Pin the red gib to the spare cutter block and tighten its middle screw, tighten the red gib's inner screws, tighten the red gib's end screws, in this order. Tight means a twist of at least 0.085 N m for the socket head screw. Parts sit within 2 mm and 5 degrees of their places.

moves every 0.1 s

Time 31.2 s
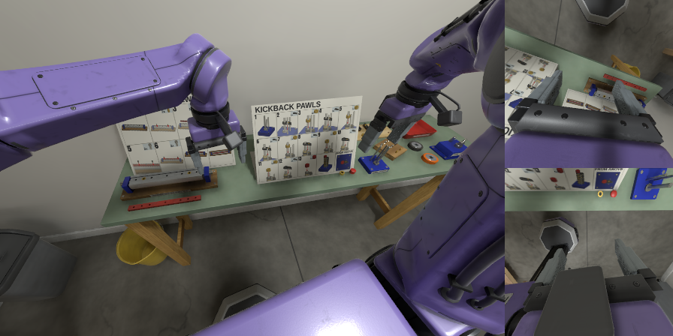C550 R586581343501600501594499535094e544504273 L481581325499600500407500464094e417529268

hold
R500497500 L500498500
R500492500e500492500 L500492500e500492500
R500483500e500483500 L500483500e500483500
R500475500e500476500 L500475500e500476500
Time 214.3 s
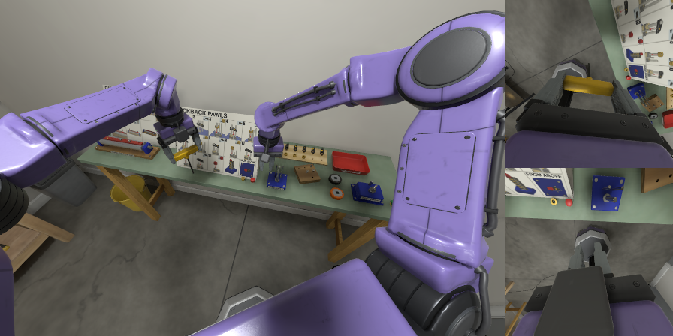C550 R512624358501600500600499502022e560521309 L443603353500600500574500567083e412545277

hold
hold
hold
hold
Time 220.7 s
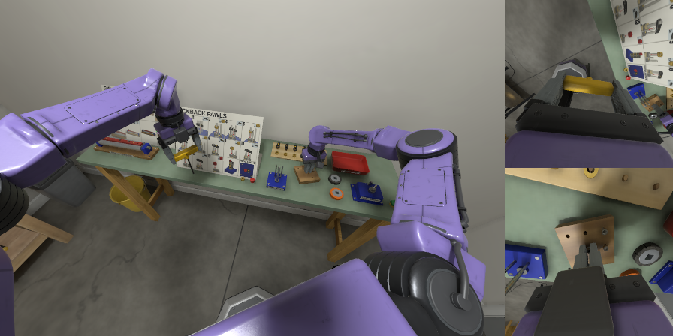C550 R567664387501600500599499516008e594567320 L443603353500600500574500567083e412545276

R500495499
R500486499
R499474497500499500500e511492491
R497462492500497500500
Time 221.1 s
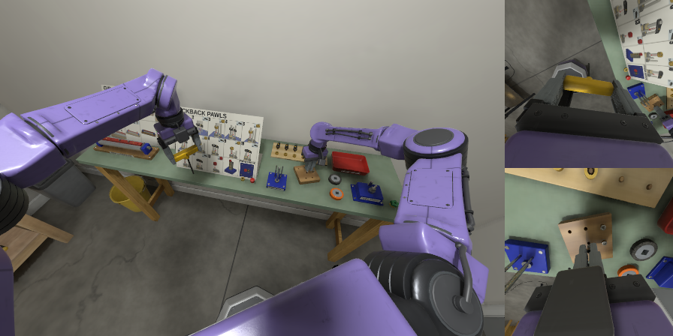C550 R566658386501600500599499517008e596566318 L443603353500600500574500567083e412545276

R494458481500494500500
R492463467500489500500
R489475453499485500500
R487487443499482500500
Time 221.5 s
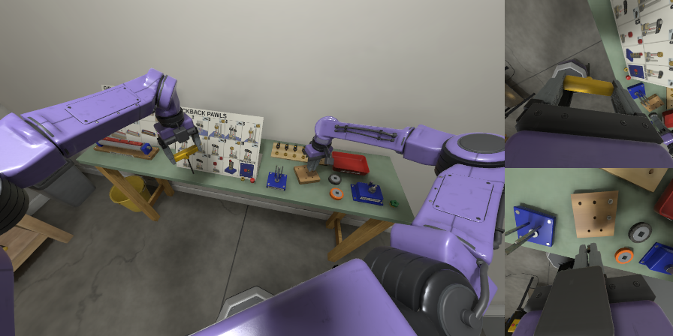C550 R564646376500600501596499528008e606562309 L443603353500600500574500567083e412545276

R483493441499478500500
R479495445499472500500e522516475
R475493457499464499500e511510487
R471490472499457499500e499499501
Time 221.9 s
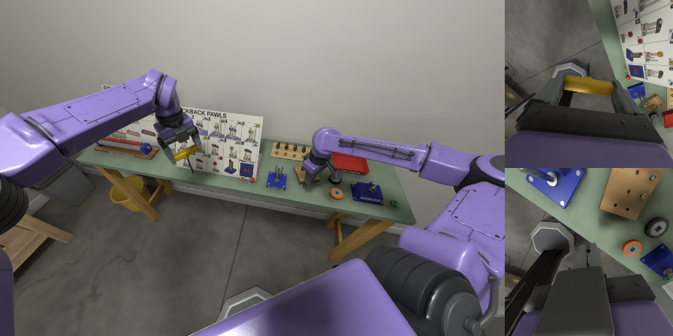C550 R556643357500600502581499559008e615566300 L443603353500600500574500567083e412545276

R468486486499452500500e489488512
R467484496499450500500e485484517
R467483501499450500500e482485519
R467483502500451500500
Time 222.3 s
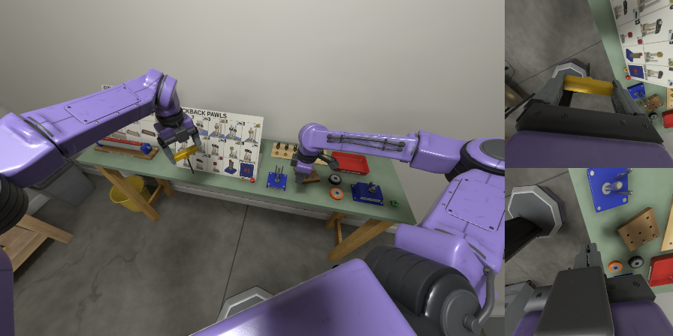C550 R542637353501600500522500597008e610562305 L443603353500600500574500567083e412545276

R468482502500451501500
R468481502500450501500
R468482502500450501500
R468482502500450500500e479492516
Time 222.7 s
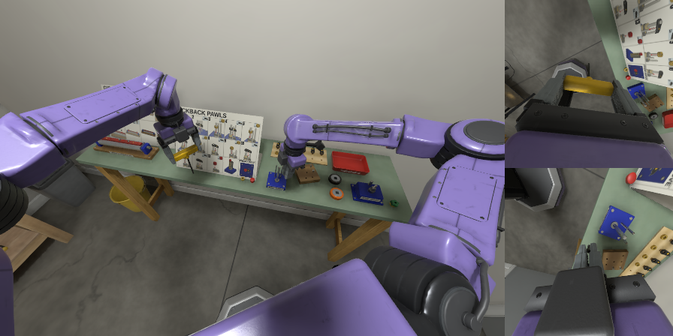C550 R530630354500600500459500591008e602556312 L443603353500600500574500567083e412545276

R468482503500451501500e480495515
R470483503500453501500e480496514
R474487502500460501500e482496511
R480490500501470500500e487498508
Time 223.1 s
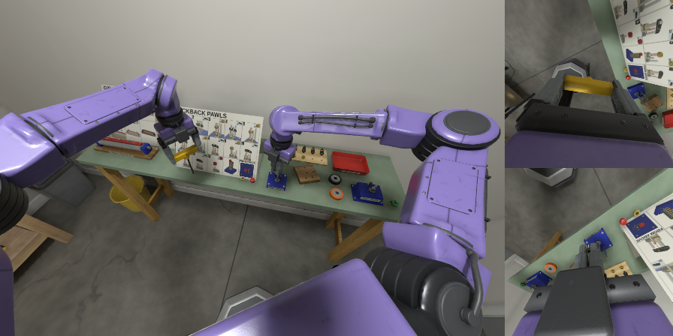C550 R519624354499600500416500554008e594554317 L443603353500600500574500567083e412545276

R487494499500481500500
hold
R499499500
hold
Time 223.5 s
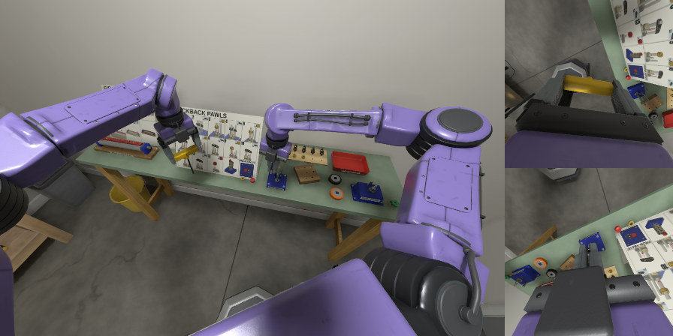C550 R517623354499600499410500544008e592554318 L443603353500600500574500567083e412545276

hold
hold
B502500502
B507500506
B515500513
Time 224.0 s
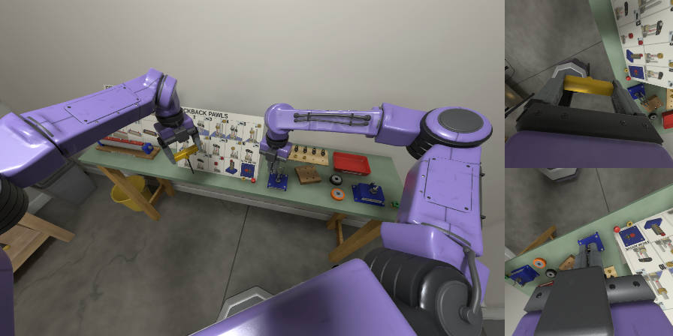C550 R517623354499600500410499544008e591554319 L443603353500600500574500567083e411545277

R498501502500500500500 B524500518
B532500521
L497502503 B539500525
B545500533
